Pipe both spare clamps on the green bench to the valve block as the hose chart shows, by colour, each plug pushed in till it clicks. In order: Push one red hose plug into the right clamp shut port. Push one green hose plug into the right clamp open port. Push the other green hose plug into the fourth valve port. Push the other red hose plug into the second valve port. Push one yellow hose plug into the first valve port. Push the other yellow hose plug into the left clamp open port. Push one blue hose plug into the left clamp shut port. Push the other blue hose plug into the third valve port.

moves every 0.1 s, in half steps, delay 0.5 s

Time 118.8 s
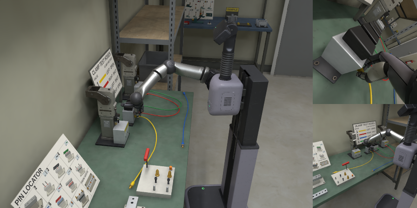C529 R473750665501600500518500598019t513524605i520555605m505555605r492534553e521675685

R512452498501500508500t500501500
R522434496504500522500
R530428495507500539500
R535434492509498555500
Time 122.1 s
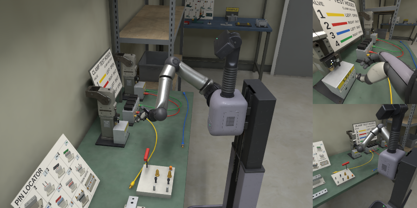C529 R472725607424564512516500599023t513521604i520557605m505557605r492534556e522652632

hold
hold
hold
hold
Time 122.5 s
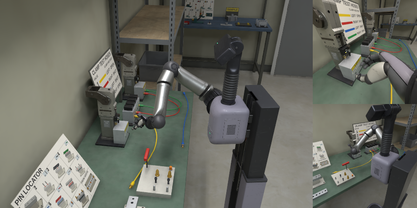C529 R470724594424564512516499599023t513521604i520557605m505557605r492534556e520652619

hold
hold
R501494469500496498500
R500488435499490494500
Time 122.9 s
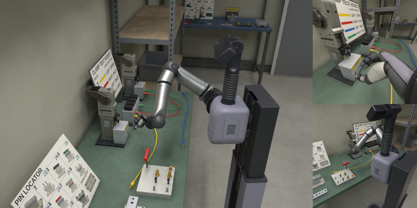C529 R470725595424564512516500599023t513521604i520557605m505557605r492534556e520652620

R497482395500480488500
R494478367499472482500
R494480349500462476500
R492482341501452471500
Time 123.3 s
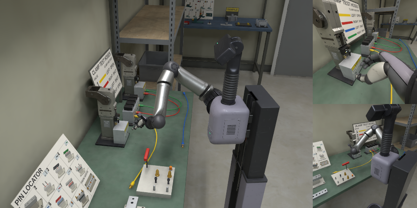C529 R470724594424564512515500599023t513521604i520557605m505557605r492534556e520652619

R493490343504444465500
R492496351508436462500
R490504366512432460500
R491510382514430459500
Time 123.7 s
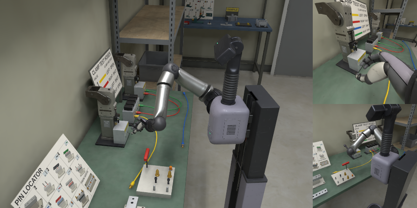C529 R470722576429571502503499600023t513521604i520557605m505557605r492534556e518652609

R491516398518430461500
R493522410522430464500
R493530422527430467500
R495538430529428469500
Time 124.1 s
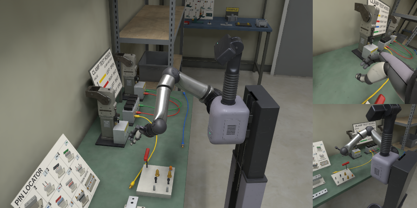C529 R469721551447584485471498596023t513521604i520557605m505557605r492534556e518654599

R498548439532430471500
R502560449534430474500
R510580460533436480500
R515598469530444485500
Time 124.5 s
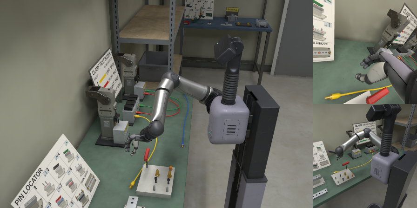C529 R468725536473594481437498578023t513521604i520557605m505557605r492534556e516658593

R522602484521460491500
R524592496
R518562501
R512532502502498500500
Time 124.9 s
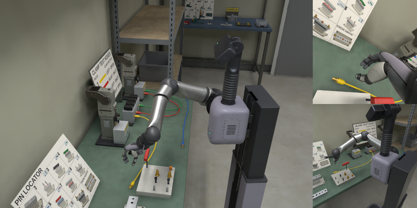C529 R469734528493599492413498549023t513521604i520557605m505557605r492534556e515664587

hold
hold
hold
hold
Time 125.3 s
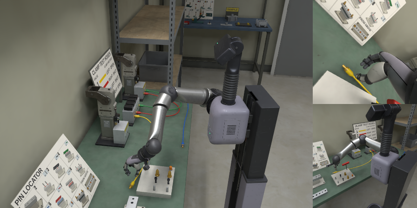C529 R472749526498600500406498533023t513521604i520557605m505557605r492534556e514671584

hold
R500500502
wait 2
R497512494500504500500
R494526489500508500500
R496538488
R496540490
R499536496
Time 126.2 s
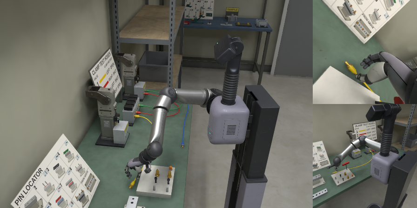C529 R472751526498600501406498533023t513521604i520557605m505557605r492534556e514672584

R500530498
hold
R504512499
hold
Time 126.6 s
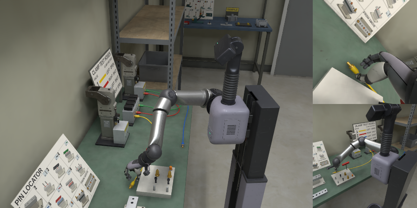C529 R472756525498600501407498536023t513521604i520557605m505557605r492534556e514676581

hold
Rt500496501
hold
Rt500501501i500496500m500496500
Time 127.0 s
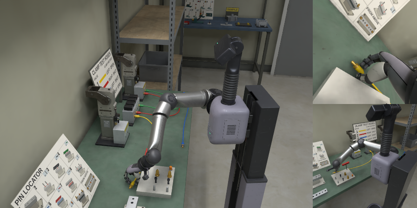C529 R471759525498600501407498536021t513524604i520557605m505557605r492534556e514679580

Rt500503500
Rt500504500i500495500m500495500
Rt500504500i500495500m500495500
Ri500495500m500495500
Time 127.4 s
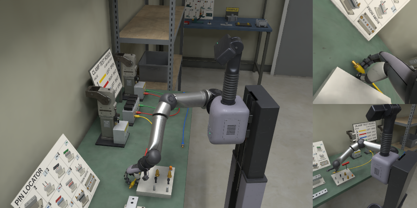C529 R471759525498600501407498536020t513524604i520557605m505557605r492534556e514679580

Rt499500500i500499500m500499500
Rt500508497i499496498m500497498r500500499
Rt501516494i498493497m499494497r500500497
R498500500t502522491i498490496m499491495
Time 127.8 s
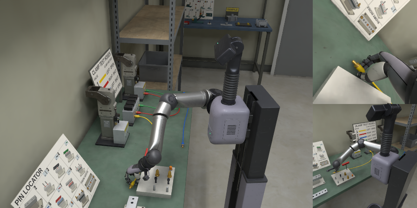C529 R472759525498600501407498536013t513527605i520552606m505552605r492534556e514679580

R487486504m499492496
R471470509t503520492m500491496r500500498
R452452526r500500498
R439442550r500500498
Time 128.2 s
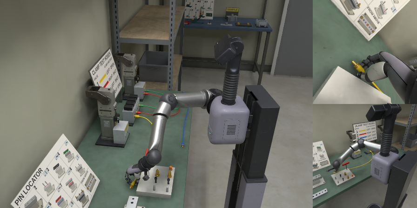C529 R472759525498600501407498536011t513527604i520551605m505551605r492534555e514679580

R446444582
R463454609500502500500r500500498
R488466626500508500500
R507474629500518500500
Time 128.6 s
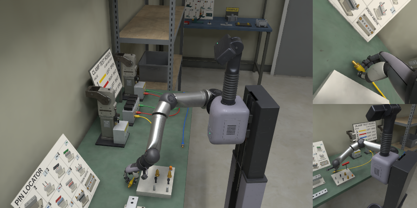C529 R467755527498600501407498536010t513529604i520551605m505551605r492534552e513678581

R521480618500530500500r500501498
R527486605500540500500
R530490594500546498500
R530492586500548498500
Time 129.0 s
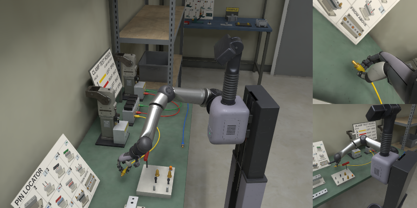C529 R461748543498600501408498538010t513529604i520551605m505551605r492534550e511670594

R530492582500550498500t502519493r500501499
R531492578500550498500
R533494578502550500500
R533494576502550500500
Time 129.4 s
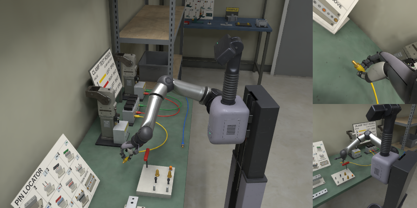C529 R464746559498600500416498554010t513529604i520551605m505551605r492535548e512665606

R535494575502550500500e507496543
R535494575500550498500
R535496577500550498500
R537496577500548498500
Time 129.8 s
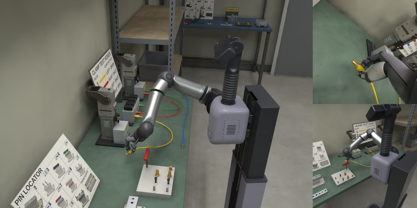C529 R468745572499600500433499574010t513529604i520551605m505551605r492536547e513662612

R537498579500548500500
R539498579500550500500
R540500583500550500500
R541502587500550500500
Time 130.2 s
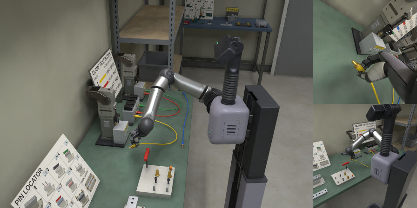C529 R474745585500600500459500591010t513529604i520551605m505551605r492536547e515662619

R541506591500548500500
R542510594500546498500
R539514587500540498500
R531516576500532500500
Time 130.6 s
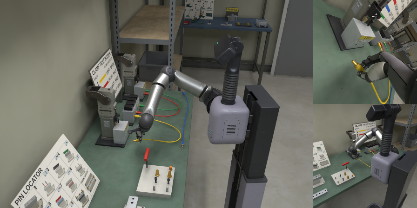C529 R479745597500600500481500598010t513529604i520551605m505551605r492536547e517661627

R520512549500520500500
hold
R505500507502504500500
hold
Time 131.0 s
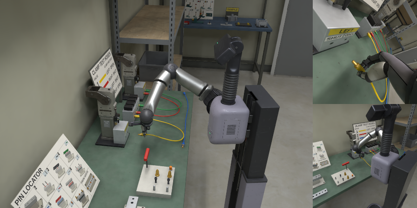C529 R485746611500600500507500600010t513529604i520551605m505551605r492536547e521661638

R502498500
hold
R498500498
R482504499
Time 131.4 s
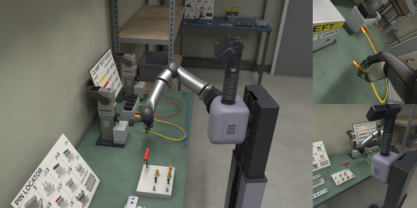C529 R487748618500600500515500599010t513529604i520551605m505551605r492536547e524662642

R463508498500502500500
R441510501
R428510504500504502500
R428508504
R438504504
